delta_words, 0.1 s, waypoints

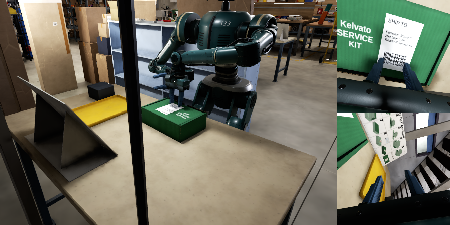R -70 376 1138, -85 2 -53, -3 -100 1, 50. L 30 429 1000, -7 100 -5, -70 -2 71, 44. Base. Camera 527, 0 43 90, 100 1 0

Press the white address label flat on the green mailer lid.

R near 1 tipaway 0 L right 4 down 8 away 4 tipaway 0 B500500500
